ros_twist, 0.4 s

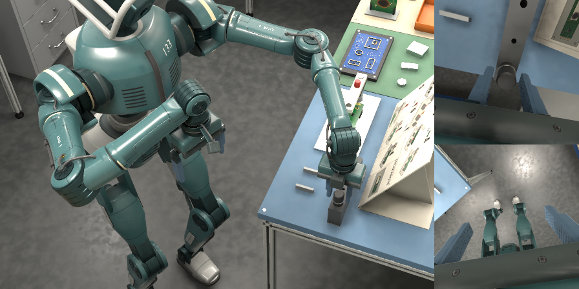R 408 -85 1193, 0 0 -100, 0 -100 0, 110. L 581 215 954, 0 0 -100, 91 42 0, 40. Base. Camera 1255 -684 2427, -52 40 -75, 67 74 -6

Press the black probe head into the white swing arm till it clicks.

right_twist: {linear: {x: 0.000, y: 0.000, z: 0.000}, angular: {x: 0.00, y: 0.00, z: 0.00}}
right_gripper: {position: 0.110}
left_twist: {linear: {x: 0.000, y: 0.000, z: -0.028}, angular: {x: 0.00, y: 0.00, z: 0.00}}
left_gripper: {position: 0.040}
cmd_vel: {linear: {x: 0.000, y: 0.000}, angular: {z: 0.000}}
